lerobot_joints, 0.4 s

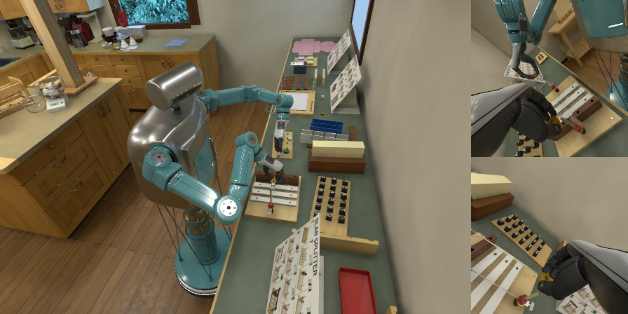R joints 69 18 -65 118 34 -115 81, 449 -51 1072, 0 1 -100, 99 -14 0, 16, tips 16 31 124, 22 61 125, 4 63 125. L joints 75 51 -64 102 104 -75 -42, 445 175 1071, 0 1 -100, -3 100 1, 16, tips 15 -30 124, 21 -60 125, 3 -62 125. Torso joints 372. Base. Camera 551 -884 1893, -23 74 -63, 97 23 -9
{"right_j1.pos": 69.1, "right_j2.pos": 17.9, "right_j3.pos": -64.7, "right_j4.pos": 117.8, "right_j5.pos": 33.8, "right_j6.pos": -114.8, "right_j7.pos": 81.3, "right_grip.pos": 17, "right_thumb_x.pos": 15.7, "right_thumb_y.pos": 30.6, "right_thumb_z.pos": 124.0, "right_index_x.pos": 22.0, "right_index_y.pos": 60.6, "right_index_z.pos": 125.1, "right_middle_x.pos": 4.1, "right_middle_y.pos": 62.5, "right_middle_z.pos": 124.5, "left_j1.pos": 74.8, "left_j2.pos": 51.2, "left_j3.pos": -64.2, "left_j4.pos": 101.9, "left_j5.pos": 104.2, "left_j6.pos": -74.5, "left_j7.pos": -42.2, "left_grip.pos": 16, "left_thumb_x.pos": 14.9, "left_thumb_y.pos": -30.4, "left_thumb_z.pos": 124.4, "left_index_x.pos": 21.4, "left_index_y.pos": -60.2, "left_index_z.pos": 124.6, "left_middle_x.pos": 3.3, "left_middle_y.pos": -61.9, "left_middle_z.pos": 124.9, "t1.pos": 371.5, "forward.pos": 0.0, "left.pos": 0.0, "turn_left.pos": 0.0}

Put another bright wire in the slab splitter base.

{"right_j1.pos": 69.1, "right_j2.pos": 17.9, "right_j3.pos": -64.7, "right_j4.pos": 117.7, "right_j5.pos": 33.8, "right_j6.pos": -114.8, "right_j7.pos": 81.3, "right_grip.pos": 1, "right_thumb_x.pos": 16.1, "right_thumb_y.pos": 48.8, "right_thumb_z.pos": 118.4, "right_index_x.pos": 20.7, "right_index_y.pos": 49.7, "right_index_z.pos": 121.5, "right_middle_x.pos": 4.4, "right_middle_y.pos": 55.0, "right_middle_z.pos": 121.3, "left_j1.pos": 74.8, "left_j2.pos": 51.3, "left_j3.pos": -64.1, "left_j4.pos": 101.8, "left_j5.pos": 104.3, "left_j6.pos": -74.6, "left_j7.pos": -42.3, "left_grip.pos": 1, "left_thumb_x.pos": 14.8, "left_thumb_y.pos": -47.9, "left_thumb_z.pos": 118.6, "left_index_x.pos": 20.1, "left_index_y.pos": -50.6, "left_index_z.pos": 120.7, "left_middle_x.pos": 4.9, "left_middle_y.pos": -51.2, "left_middle_z.pos": 120.3, "t1.pos": 371.6, "forward.pos": -2.8, "left.pos": -11.9, "turn_left.pos": -0.3}
